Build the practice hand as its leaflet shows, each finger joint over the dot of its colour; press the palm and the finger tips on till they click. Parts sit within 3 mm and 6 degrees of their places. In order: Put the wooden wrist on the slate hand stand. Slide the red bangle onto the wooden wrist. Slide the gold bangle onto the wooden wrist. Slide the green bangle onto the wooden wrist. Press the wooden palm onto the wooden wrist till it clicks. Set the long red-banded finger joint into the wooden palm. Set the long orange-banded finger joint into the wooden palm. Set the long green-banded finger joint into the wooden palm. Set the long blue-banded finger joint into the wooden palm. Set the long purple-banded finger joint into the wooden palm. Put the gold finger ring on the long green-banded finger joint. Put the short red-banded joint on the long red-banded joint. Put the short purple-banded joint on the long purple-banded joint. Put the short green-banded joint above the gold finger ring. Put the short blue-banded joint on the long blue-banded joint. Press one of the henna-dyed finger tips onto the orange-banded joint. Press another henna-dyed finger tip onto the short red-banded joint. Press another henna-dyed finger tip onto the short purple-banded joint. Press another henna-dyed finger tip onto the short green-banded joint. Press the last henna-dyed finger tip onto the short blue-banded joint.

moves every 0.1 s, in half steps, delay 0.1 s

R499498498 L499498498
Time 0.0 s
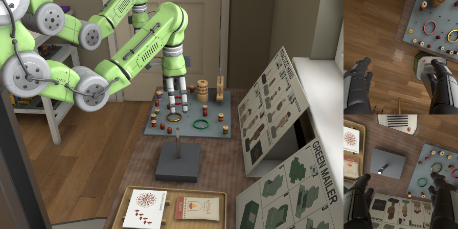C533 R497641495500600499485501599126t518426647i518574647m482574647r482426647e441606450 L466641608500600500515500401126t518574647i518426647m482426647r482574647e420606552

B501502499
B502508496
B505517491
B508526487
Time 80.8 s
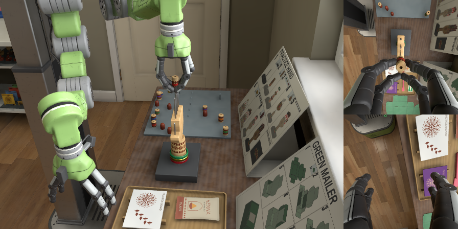C533 R438661409499600501594501466126t518426647i518574647m482574647r482426647e425624480 L497616469500600500599500486013t518514646i518485646m482495646r482506646e466574537

L498514508
L498514508
L498510506
L499506504
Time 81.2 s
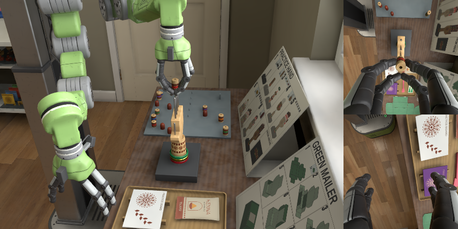C533 R438661409499600501594501466126t518426647i518574647m482574647r482426647e425624480 L497619470500600500599500486013t518514646i518485646m482495646r482506646e466577538

L499506502
hold
hold
hold
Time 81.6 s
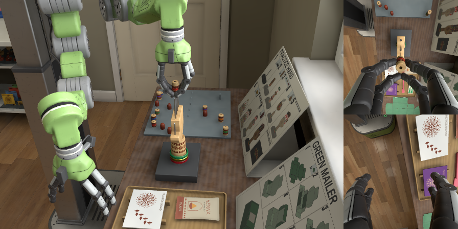C533 R438661409499600501594501466126t518426647i518574647m482574647r482426647e425624480 L498620470500600500599500486013t518514646i518485646m482495646r482506646e466578538

L497512503
L497530503
L498550501
L498560501
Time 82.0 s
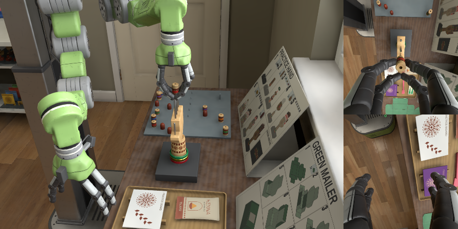C533 R438661409499600501594501466126t518426647i518574647m482574647r482426647e425624480 L497624470500600500599500486013t518514646i518485646m482495646r482506646e466580538

L497558503
L498546501
L498532501
L498518501t500494498i501510497m500509496r500491496
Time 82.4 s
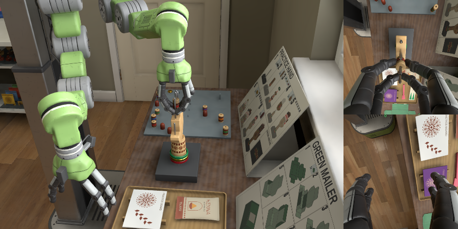C533 R438661409499600501594501466126t518426647i518574647m482574647r482426647e425624480 L497636470500600500599500486013t518514646i518485646m482495646r482506646e465588539

Lt500498500i500503499m500503499r500497499
Lt500501500i500499500m500499500r500501500
Lt500501500m500499500r500501500
Lt500502500i500498500m500498500r500502500
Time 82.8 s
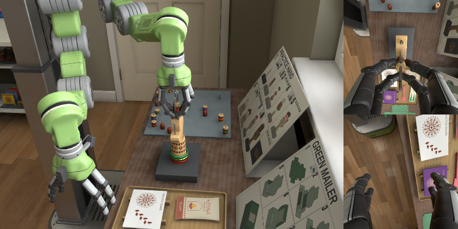C533 R438661409500600501594501466126t518426647i518574647m482574647r482426647e425624480 L497638470500600500599500486015t518515646i518484646m482494646r482507646e465589539

Lt500502500i500498500m500498500r500502500
Lt500506500i500494500m500493500r500507500
Lt500507500i500493500m500485500r500513500
Lt500504500i500495500
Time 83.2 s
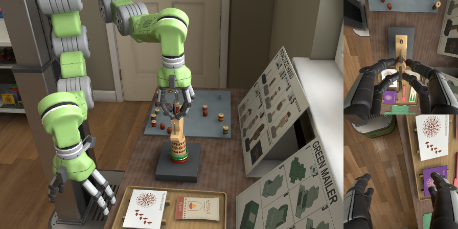C533 R438661409499600501594501466126t518426647i518574647m482574647r482426647e425624480 L497638470500600500599500486021t518518646i518481646m482491646r482511646e465590539

Li500499500
hold
hold
L499488504t501500500r500501500
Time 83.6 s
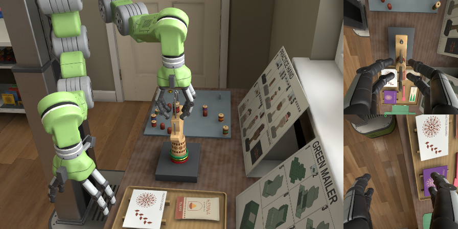C533 R438661409499600501594501466126t518426647i518574647m482574647r482426647e425624480 L497638470500600500599500486029t518522646i518477646m482478646r482522646e465590539

L499472504
L497448503
L497430503
L501424504
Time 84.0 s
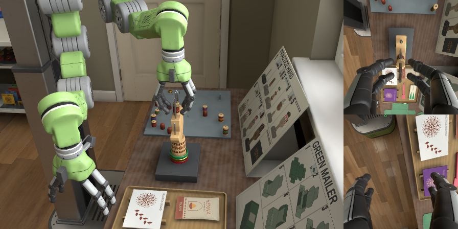C533 R438661409499600501594501466126t518426647i518574647m482574647r482426647e425624480 L497632470500600500599500486029t519522646i518477646m482478647r482522646e465586539

L505432512t500502500i500498500m500498500r500502500
L519452530
L534478550
L546508568
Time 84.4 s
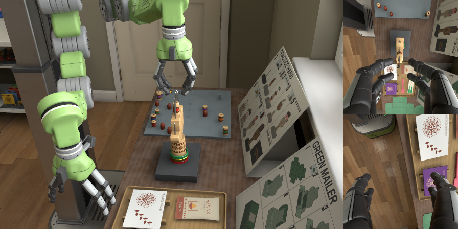C533 R438661409499600502594501466126t518426647i518574647m482574647r482426647e425624480 L499619471500600500599500486031t519523646i518476646m482477647r482523646e467578540

L554532578
L553556580e514540549
L551568575
L546576570
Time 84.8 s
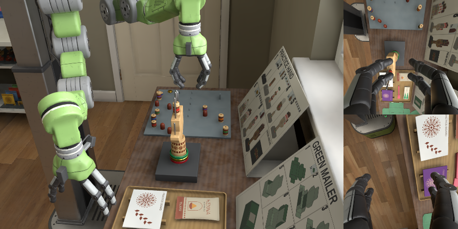C533 R438661409499600502594501466126t518426647i518574647m482574647r482426647e425624480 L511625488500600499599500486033t519524646i518475646m482476647r482524647e470584550

L542578567
L539580566
L539580566
L541578566
